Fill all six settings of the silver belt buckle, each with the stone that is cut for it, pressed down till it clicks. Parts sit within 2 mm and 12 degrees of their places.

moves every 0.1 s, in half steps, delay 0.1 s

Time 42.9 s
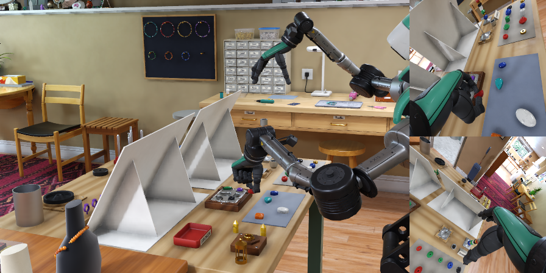C514 R553569698501600500406501535096t515488623i521606624m504606625r487607622l472604602e640573709 L527638617501600500539500408003t518467607i518443608m507455562r490458556l478458551e564603514

L473502519499436502500
L471502518499436502500
L474502518499438502500
L475502516499442502500
L482508513499454502500
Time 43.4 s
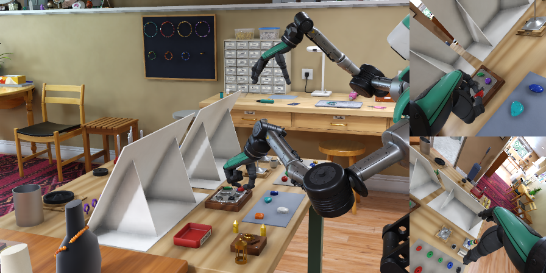C514 R553569698501600500406501535096t515488623i521606624m504606625r487607622l472604602e639573709 L520639622501600500582499443003t518467607i518443608m507455562r490458556l478458551e563606526

L489516508499472502500
L495518502499486502500
hold
hold
L501502498
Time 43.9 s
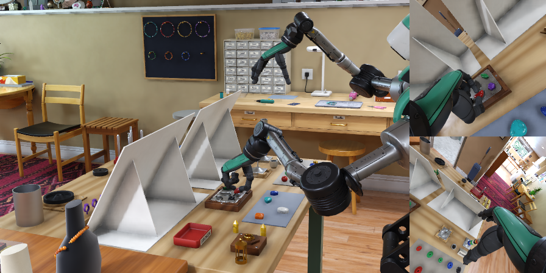C514 R553569698501600500406501535096t515488623i521606624m504606625r487607622l472604602e639573709 L518641624500600500589500455003t518467607i518443608m507455562r490458556l478458551e563607529

hold
hold
Lt499492495r499499500
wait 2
L501504498
L499506497500498500500
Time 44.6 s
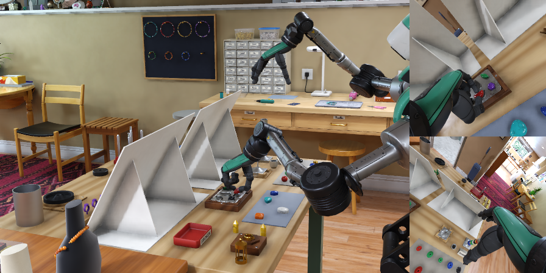C514 R553569698501600500406501535096t515488623i521606624m504606625r487607622l472604602e640573709 L518641624500600500589500455003t518467607i518443608m507455562r490457556l478458551e563607530

L499508497
L501506498
L501508498
L502508497
hold
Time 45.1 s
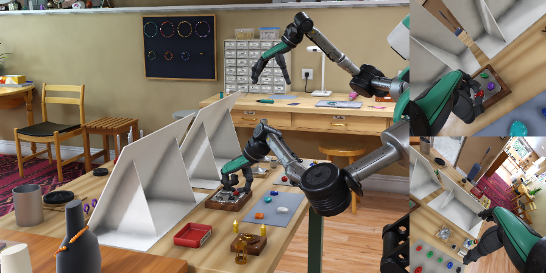C514 R553569698501600500406501535096t515488623i521606624m504606625r487607622l472604602e640573709 L518643624500600500590500456003t518467607i518443608m507455562r490457556l478458551e563608530

hold
hold
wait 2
L501502498t500496498i501504498
Lt499500500i500501500
L504492497t500501500i500499500
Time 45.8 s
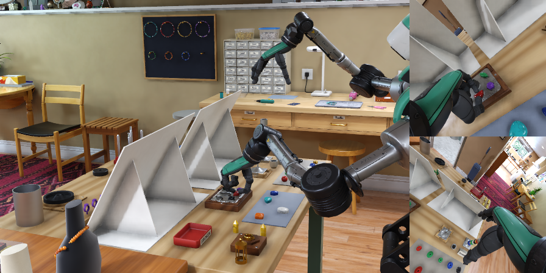C514 R553569698501600500406501535096t515488623i521606624m504606625r487607622l472604602e640573709 L518643624500600500590500456003t518467607i518442608m507455562r490457556l478458551e563608530

L504484497t500502500i500498500
L501488498t501503500i500497500
L501496498t500504500i499494499m500501503r500501502l500501502
Lt500502500m500502507r501503504l500501503
Lm500502508r500502506l501502506
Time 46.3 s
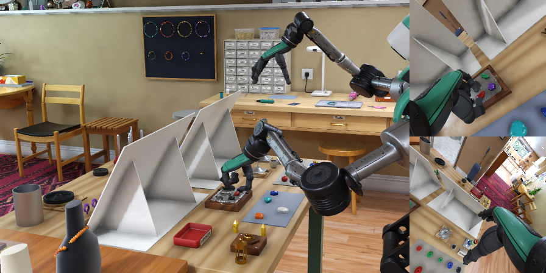C514 R553569698501600500406501535096t515488623i521606624m504606625r487607622l472604602e640573709 L518641624500600500590500456009t518470607i518438608m507456564r490458557l478459552e563607530

Lt500497500i501504500m499500509r500501508l501502507
L502504497t500495500
L502506497t500495500i501505500
L502514497i500505500
L501518498i500505500
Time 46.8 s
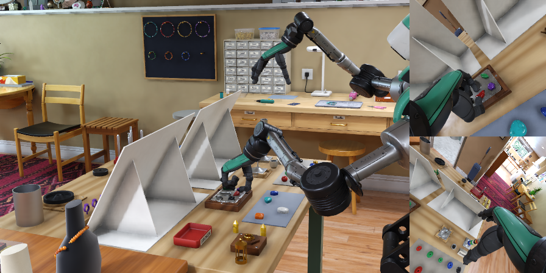C514 R553569698501600500406501535096t515488623i521606624m504606625r487607622l472604602e640573709 L518642624500600500590500456002t518466607i519441608m506457574r490460566l479461559e563607530

L501516498t500499500i500505500
L502508497t500502500i500501500
L504498497t500499498i500502499m500500499r500500499
L504488497t500498498i500503498m500500497r500500497l500499498
L504488497t501497498i501504498
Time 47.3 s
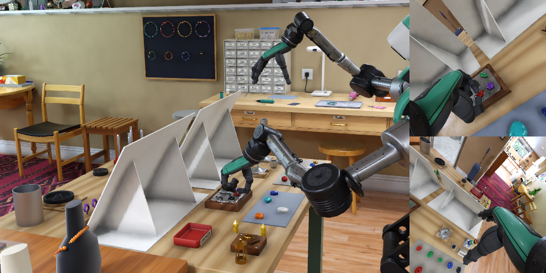C514 R553569698501600500406501535096t515488623i521606624m504606625r487607622l472604602e640573709 L518643624500600500590500456001t518466606i519443608m506457574r490460566l479461559e564608530

L502494497t501497499i501504499m500500497r500500497l501500497
Lt500499502i500500502m500500503r500500502l501500502
Lt499497502i500502502r500500503
L502500497t499503501i498493501m500500502r500500502l500500502
L513492498502498501500t500509500i498488500m500500501r500500501l500500501
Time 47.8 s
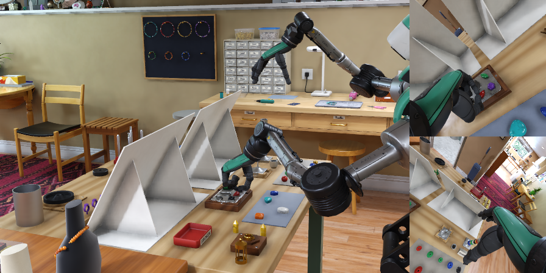C514 R553569698501600500406501535096t515488623i521606624m504606625r487607622l472604602e640573709 L518641624500600500590500456000t518462606i519447608m506457573r490460565l479461559e563607530

L528484499502494501500t500513501i498485500e495492504
L556490499500486500500
L579502498500478500500t499505500
L585522499500476500500
L577534501498480499500
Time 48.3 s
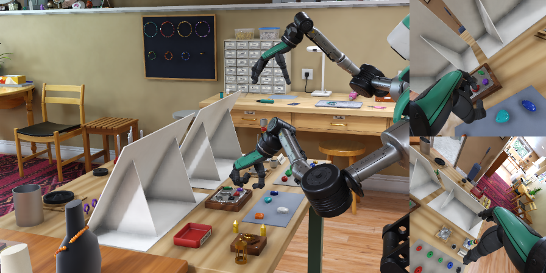C514 R553569698501600500406501535096t515488623i521606624m504606625r487607622l472604602e640573709 L531640624500600501594501467015t517475607i517432608m506457574r490460566l479461560e565610530

L559536501498486499500
L538528498500490500500
L517516498500494500500
L508508498
hold
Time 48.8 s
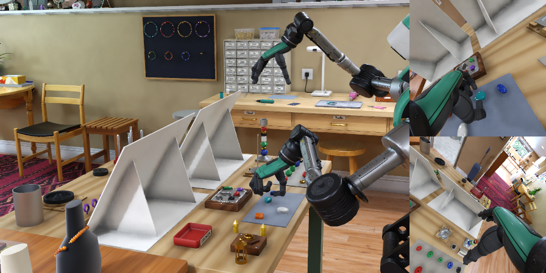C514 R553569698501600500406501535096t515488623i521606624m504606625r487607622l472604602e640573709 L542646624500600500597500477016t517475606i517431608m506457574r490460566l479461560e568615532

hold
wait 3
L499504497
L497508498500498500500
L497512496
L499512497
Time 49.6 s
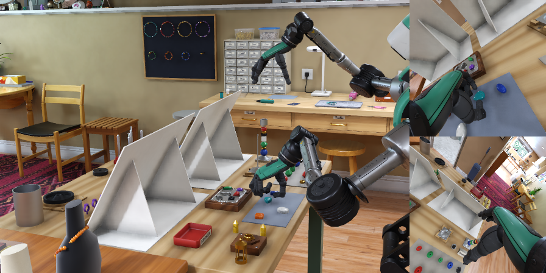C514 R553569698501600500406501535096t515488623i521606624m504606625r487607622l472604602e640573709 L542647624500600500597500478016t517475606i517431608m506457574r490460566l479461560e568615532

L499512497
hold
L502504497
hold
hold
hold
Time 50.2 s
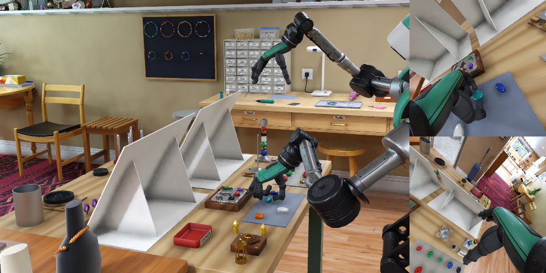C514 R553569698501600500406501535096t515488623i521606624m504606625r487607622l472604602e640573709 L542649624500600500597500478016t517475606i517431608m506457574r490460566l479461560e568615532

Lt501495500i501505500
hold
Li501505500
Lt500498500i500505500
Li500505500
L501502498t500501499i500502498
Lt500499498i501503497m500500498r500500498l500500498
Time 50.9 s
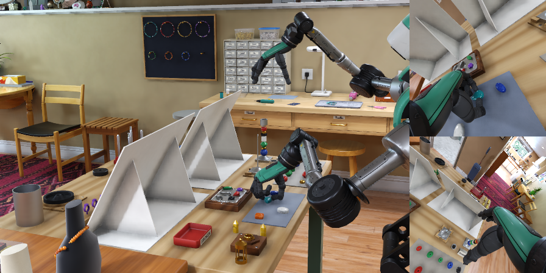C514 R553569698501600500406501535096t515488623i521606624m504606625r487607622l472604602e640573709 L542649624500600500597500478009t517471607i518438609m506457574r490460566l479461560e568615532

Lt500498498m500500497r500500497
Lt500495499i500504499m500500497l500500497
Li500505499m500500497r500500497
Li501506498m500500497r500500497l501499498
Lt500495498i501507498m500500497l501499498
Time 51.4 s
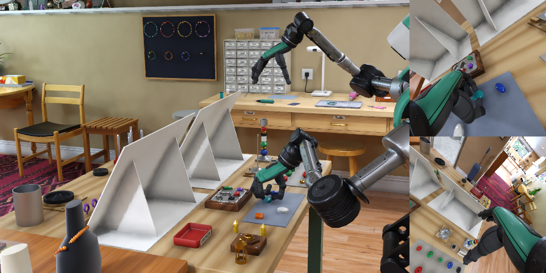C514 R553569698501600500406501535096t515488623i521606624m504606625r487607622l472604602e640573709 L542649624500600500597500478008t517470607i518438608m506457570r490460562l479461556e568615532

Lt500494497i501507497m500500497r500499497l501499498
L499502497
L499500497t501493496i502509496m500500497r500499497l500500498
L501490498
L502474497m500499498r500499498l500500498e489484508
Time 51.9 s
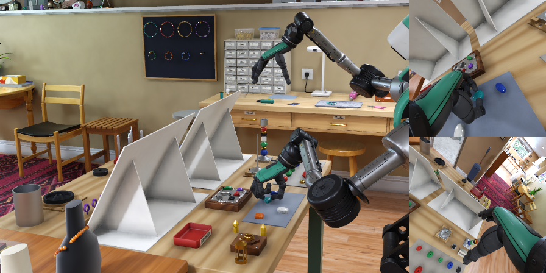C514 R553569698501600500406501535096t515488623i521606624m504606625r487607622l472604602e640573709 L542649624500600500597500478008t518470607i518438608m506457566r490459558l479460553e568615532

L497460498500510500500
L482454499500528500500
L472462501500546500500m500499498r499499499l500499499
L463480500500560500500
L459496500501568498500
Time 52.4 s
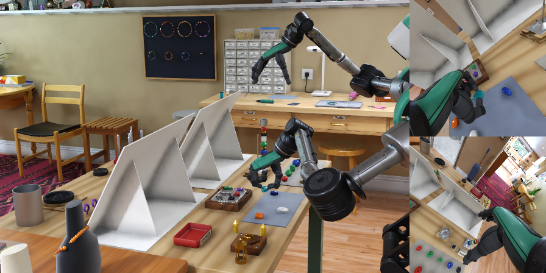C514 R553569698501600500406501535096t515488623i521606624m504606625r487607622l472604602e640572709 L537639625500600499589500455008t518470607i518438609m506455563r490458557l478459552e564609527

L458500502503570499500
L458502502503570499500
L456500501503570499500
L458502502503570499500
L457500504503570499500
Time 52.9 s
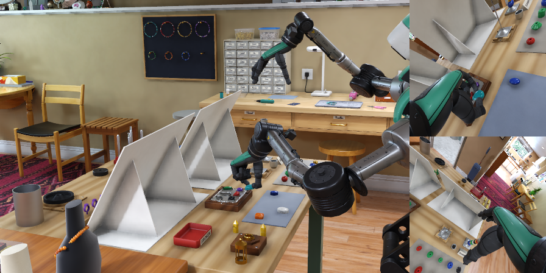C514 R553569698501600500406501535096t515488623i521606624m504606625r487607622l472604602e640572709 L526639626500600499544499410008t518470607i518438609m506455562r490457556l478459551e562603524

L457500504503570499500
L458500502502570501500
L461502501502568501500
L462502502502564501500
L470506501502552501500
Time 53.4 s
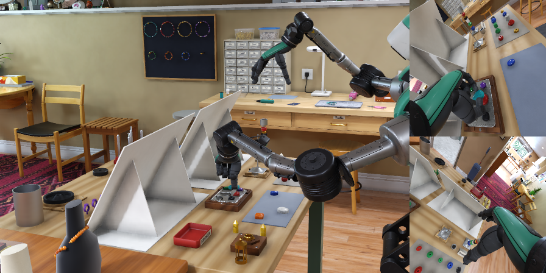C514 R553569698501600500406501535096t515488623i521606624m504606625r487607622l472604602e640572709 L514639627500600500483500402008t518470607i518438609m506455562r490457556l478459551e559597540

L481516501500534500500
L490518497500518500500
L497510496
L500504496501502503500
hold
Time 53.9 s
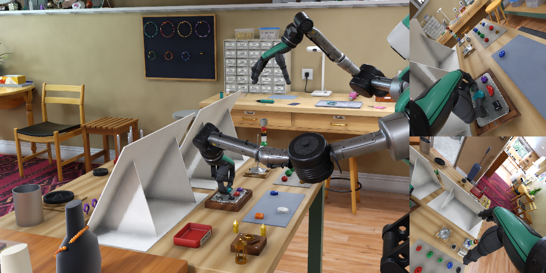C514 R553569698501600500406501535096t515488623i521606624m504606625r487607622l472604602e640572709 L510641627501600500461501408008t518470607i518438609m506455562r490457556l478459551e558594549

hold
hold
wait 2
L500502500
L499504502
L499506502
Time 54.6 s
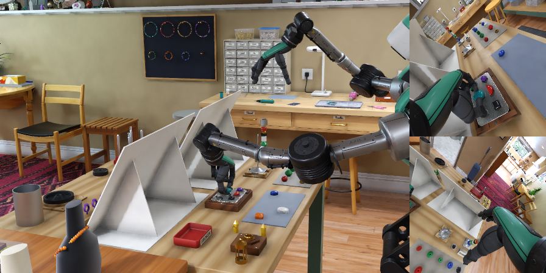C514 R553569698501600500406501535096t515488623i521606624m504606625r487607622l472604602e640572709 L510642628500600500461500408008t518470607i518438609m506455562r490457556l478459551e559594550

L501508498
L501508498
L502508497
hold
hold
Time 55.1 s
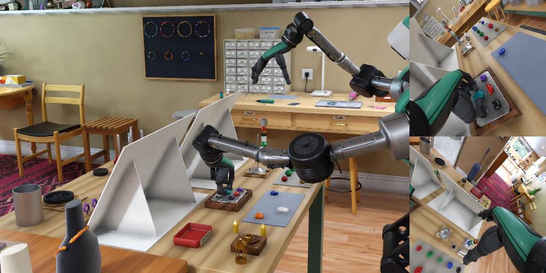C514 R553569698501600500406501535096t515488623i521606624m504606625r487607622l472604602e640572709 L510644628500600500461500408008t518470607i518438609m506455562r490457556l478459551e559595550

L501502498
hold
hold
Lt499495498i501507497
Lt500498499i500503499
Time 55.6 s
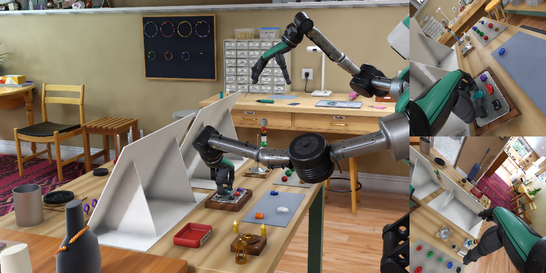C514 R553569698501600500406501535096t515488623i521606624m504606625r487607622l472604602e640572709 L510644628500600500461500408008t518470607i518438609m506455562r490457556l478459551e559595550

L501494498t500501500i500499500
L499486497t500502500i500498500
L500486496t500503500i500497500
L502494497t499505500i499494499m500501504r500502502l500501502
Lt499503500m500502507r500501504l500501503
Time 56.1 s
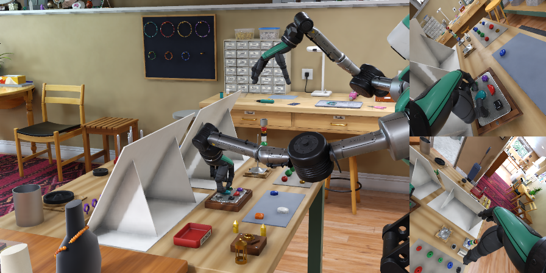C514 R553569698501600500406501535096t515488623i521606624m504606625r487607622l472604602e640572709 L510642628500600500461500408011t518472607i518436609m506455562r490457556l478459551e559594550

Lm500501509l501503504
Lt500496500i500504500m500500508r500501508l501502507
L502502497t500495500
L502506497i500505500
L502514497t500497500i500505500
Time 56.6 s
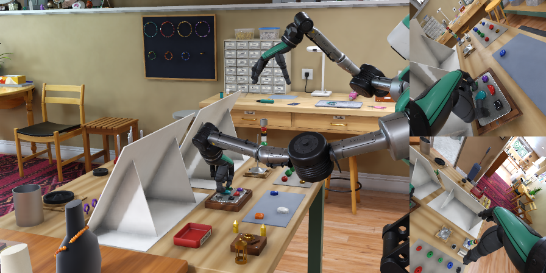C514 R553569698501600500406501535096t515488623i521606624m504606625r487607622l472604602e640572709 L510642628500600500461500408010t517471607i517435608m506457574r490460566l479462559e559594550

L501518498i501505500
L501514498t500498500i501505500
Lt500501499i500501499
L500498496t500498498i500503498m500500499r500500499l500499498
L500488496m500500497r500500497l501500498
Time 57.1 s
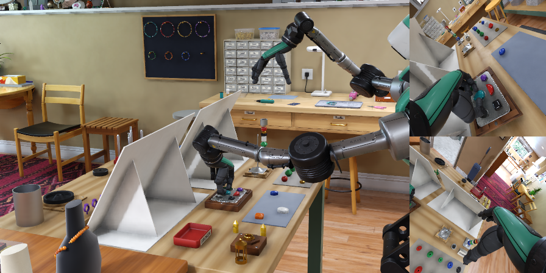C514 R553569698501600500406501535096t515488623i521606624m504606625r487607622l472604602e640572709 L510643628500600501461500408007t518470607i518439608m506457574r490460566l479461560e559595551

Lt500497499i500504499l501500497
L502494497t500497499i500504499m500500497r500500497l501500497
Lt500499501i500500501m500500503r500500502l500500502
Lt500497502i500503502
Lt500496502
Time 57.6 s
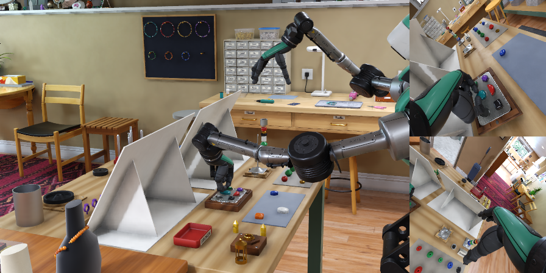C514 R553569698501600500406501535096t515488623i521606624m504606625r487607622l472604602e640572709 L509641628500600500461500408001t517466605i519443607m506457572r490460564l479461558e559594550

Li500504501
L510496499500498500500t500506500i499491500
L521486503500496500500t500510501i499488500e496498482
L546484507500492500500i499490499
L578490516500486500500t500504499
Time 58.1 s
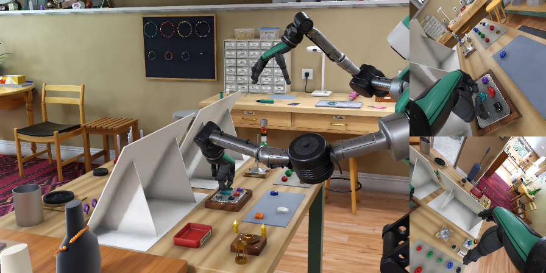C514 R553569698501600500406501535096t515488623i521606624m504606625r487607622l472604602e640572709 L511640628500600500462500408006t517468607i518438608m506457574r490460566l479461560e558594548

L602502522500482500500t500501499
L608504523500482500500
L604512523501482498500
L595528523501484498500
L577536518501488498500
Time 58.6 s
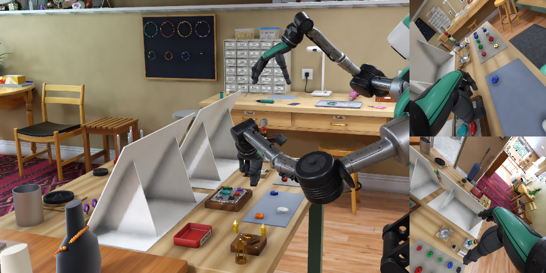C514 R553569698501600500406501535096t515488623i521606624m504606625r487607622l472604602e640572709 L539640635500600500478500402012t518472607i518434607m506457574r490460566l479461560e562604533

L553534511500490500500e506512497
L529524505500494500500
L513512501
hold
hold
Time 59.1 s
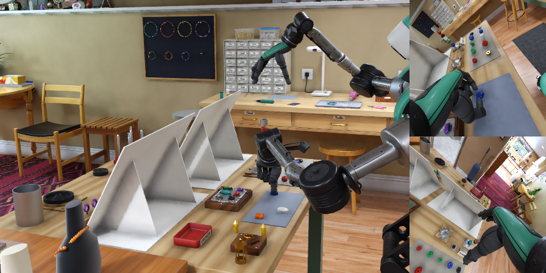C514 R553569698501600500406501535096t515488623i521606624m504606625r487607622l472604602e640572709 L549647637500600500484500401012t518472607i518434607m506457574r490460566l479461560e563607532

hold
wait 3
L497508501500496500500
L495516502500492500500
L496516500
L498510499
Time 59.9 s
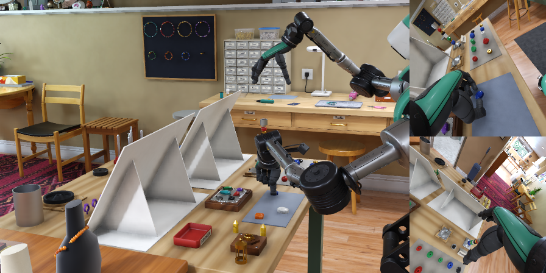C514 R553569698501600500406501535096t515488623i521606624m504606625r487607622l472604602e640572709 L548649638500600500487500401012t518472607i518434607m506457574r490460566l479461560e563607532

hold
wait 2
Lt500495500i500505500
hold
hold
Lt500498500i501505500
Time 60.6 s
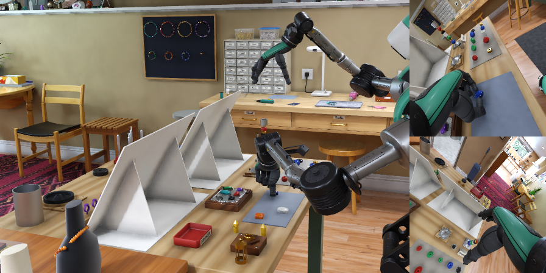C514 R553569698501600500406501535096t515488623i521606624m504606625r487607622l472604602e640572709 L548649638500600500487500401006t518468607i518438608m506457574r490460566l479461560e563608533

hold
Lt500502500i500501500
Lt500499498i500502498m500500499r500500499l500500499
Lt500498498m500500497r500500498l500499498
Lt501496498i501504498r500500497l501500497
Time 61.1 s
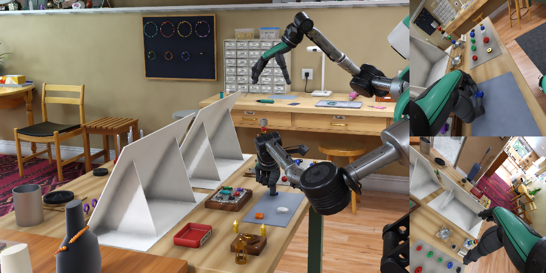C514 R553569698501600500406501535096t515488623i521606624m504606625r487607622l472604602e640572709 L548649638500600500487500401005t517468606i518441607m506457574r490460565l478461559e563608533

Lm500500497r500500497l501499497
Li501505499m500500497r500500497
Lt500496498i501506498m500500497l500499498
Lt500495498m500500497r500499497l500500498
hold
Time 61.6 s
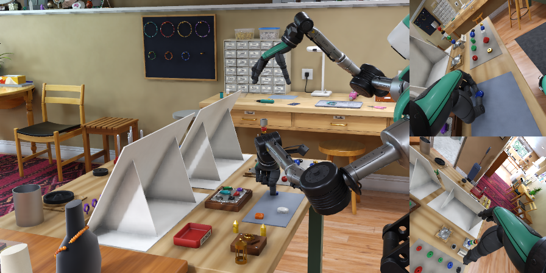C514 R553569698501600500406501535096t515488623i521606624m504606625r487607622l472604602e640572709 L548649638500600500487500401004t518468606i519441608m506456569r490460561l479460555e563608533

L502498497t500493497i501507497m500500497r500499497l500499498
L502490497t501492496i501509496m500500497l500499498
L501476498
L496462495500492500500m500499498r500499498l500499498
L484452491500478500500
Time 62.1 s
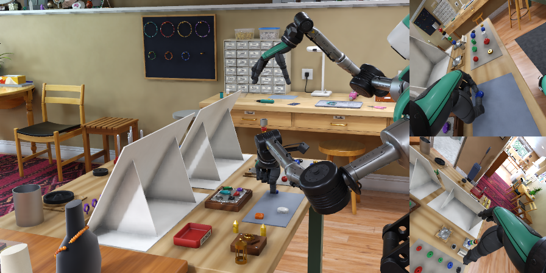C514 R553569698501600500406501535096t515488623i521606624m504606625r487607622l472604602e640572709 L548647638500600500487500401004t517468607i518441608m506456565r490459558l478459552e563607532

L474460485500462500500
L463480480500446500500
L458494477500438500500
L456500476500434500500
L456502476501434503500
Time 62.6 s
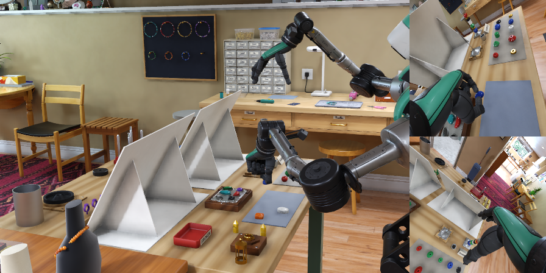C514 R553569698501600500406501535096t515488623i521606624m504606625r487607622l472604602e640572709 L540638634501600500525500403004t517468607i518441608m506455564r490458556l478458551e562604528

L455502478501436503500
L455502478499436502500
L455502478500434500500
L456502476500434500500e494498527
L456502476499434502500
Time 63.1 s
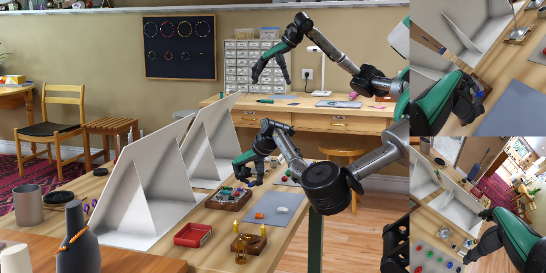C514 R553569698501600500406501535096t515488623i521606624m504606625r487607622l472604602e640572709 L527639629500600501576500435004t517468607i518441608m506455564r490458556l478458551e563606529

L455500478499434502500
L457500478500436500500
L458502477498436499500
L458502477497434501500
L459502479497436501500
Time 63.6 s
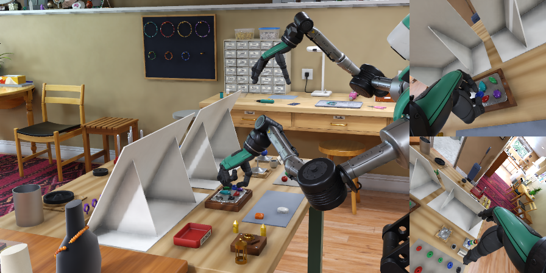C514 R553569698501600500406501535096t515488623i521606624m504606625r487607622l472604602e640573709 L514639623501600501600499495004t517468607i518441608m506455564r490458556l478458551e562606540

L461502480499442502500e498482554
L470508484500454500500e499484543
L482516488500470500500
L491518491500484500500
L497512496
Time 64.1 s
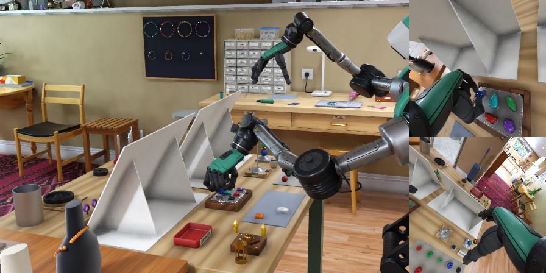C514 R553569698501600500406501535096t515488623i521606624m504606625r487607622l472604602e640572709 L506641619500600500593500536004t517468607i518441608m506455564r490458556l478458551e563604548

L501504498
hold
hold
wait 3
L499504497500496500500
L497506498500492500500
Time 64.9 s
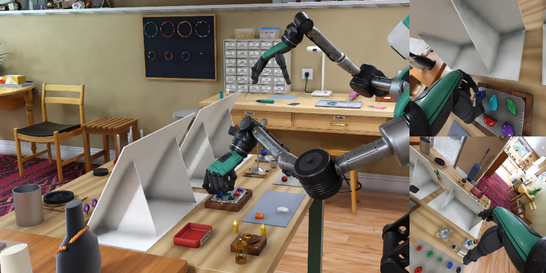C514 R553569698501600500406501535096t515488623i521606624m504606625r487607622l472604602e640572709 L505641619500600500593500538004t517468607i518441608m506455564r490458556l478458551e563604548

L498508499
L501508498500498500500
L502508497
L502506497
hold
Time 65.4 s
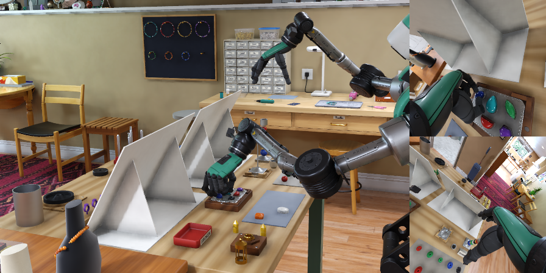C514 R553569698501600500406501535096t515488623i521606624m504606625r487607622l472604602e640572709 L505643619500600500591499541004t517468607i518441608m506455564r490458556l478458551e563605550

L501504498
hold
hold
hold
Lt501496498i501504498
Lt499500500i500501500
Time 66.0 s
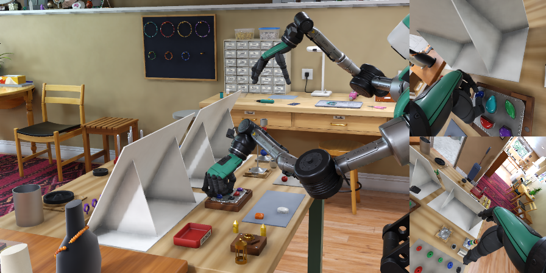C514 R553569698501600500406501535096t515488623i521606624m504606625r487607622l472604602e640572709 L505644619500600500591500541004t517468607i518441608m506455564r490458556l478458551e563605550

L501494498t500501500i500499500
L501486498t500502500i500498500
L501488498t500503500i499497500
L501496498t500504500i499494500m500501504r500501502l500500502
Lt500502500m500500506r500502506l501502505
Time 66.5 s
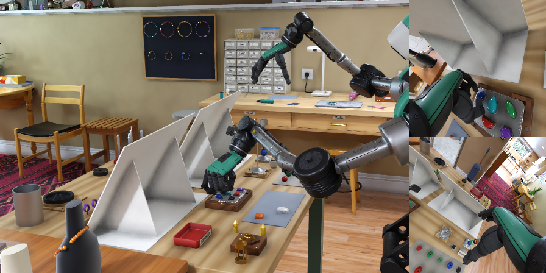C514 R553569698501600500406501535096t515488623i521606624m504606625r487607622l472604602e640572709 L505641619500600500591500541008t517470607i518438608m506455564r490458556l478458551e563604550

Lm500500506r500500505l500501503
Lt500497500i500504500m500500507r500501507l501502506
L501502498t501495500i501505500
L501506498i501506500l501501504
L501514498t500497500i501506500r500500501
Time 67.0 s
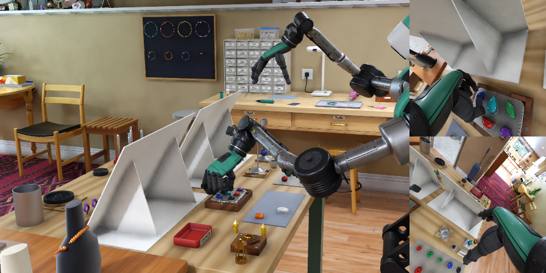C514 R553569698501600500406501535096t515488623i521606624m504606625r487607622l472604602e640572709 L505642619500600500591500541005t518468607i518439608m506456574r490460566l479461559e563604551

L503520499i501506500
L503514499t500498500i501506500
L503510499500500500500t500500499i500503498
L503502499t500498498i500504497m500500498r500499498l500500498
L503492499m500500497r500500497
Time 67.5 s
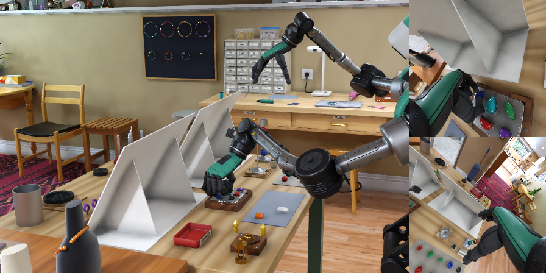C514 R553569698501600500406501535096t515488623i521606624m504606625r487607622l472604602e640572709 L504643619500600500591500541003t518467606i518442608m506456574r490460566l479461559e563605551

L503490499t500497499i501505498m500500497l500500497
L504492497t500498499i500504499m500500497r500500497
Lt500497499i500503499m500500497l500499498
Lt500497502i500502502m500500504r500500503l500500503
L499500497t500502502i499492502m500500502r500500502l500500502
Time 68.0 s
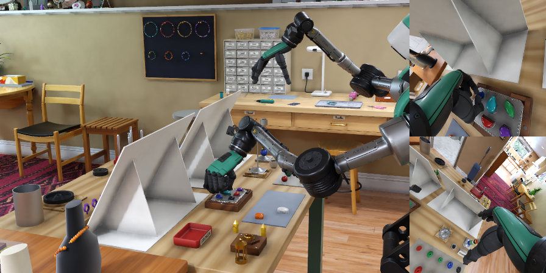C514 R553569698501600500406501535096t515488623i521606624m504606625r487607622l472604602e640572709 L505642620500600500591500541000t518463605i519448606m507457570r490460562l479460556e563604551

L502482497t499509502i498486502m500500502r500500502
L511462497t499515500i498482500m500500502r500500502l500500501
L530448496t499516502i498482500
L550442496t498512501e493486496
L564442496t499507500e493488496
